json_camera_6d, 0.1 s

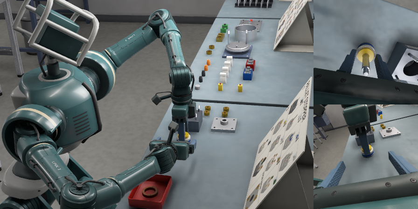R 63 120 1674, 24 -18 95, 97 4 -24, 105. L 90 96 1771, 7 88 46, 23 -46 86, 46. Base. Camera 943, -7 -89 -46
{"right": {"position": [0.063, 0.120, 1.674], "rotation": [-0.002, -0.982, -0.187, 0.970, 0.044, -0.239], "gripper": 0.105}, "left": {"position": [0.090, 0.096, 1.771], "rotation": [-0.970, -0.047, 0.237, 0.231, -0.463, 0.855], "gripper": 0.046}, "base": [0.000, 0.000, 0.000]}

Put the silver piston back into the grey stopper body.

{"right": {"position": [0.063, 0.120, 1.674], "rotation": [-0.001, -0.982, -0.188, 0.970, 0.044, -0.239], "gripper": 0.105}, "left": {"position": [0.090, 0.092, 1.769], "rotation": [-0.970, -0.047, 0.237, 0.231, -0.463, 0.856], "gripper": 0.046}, "base": [0.000, 0.000, 0.000]}
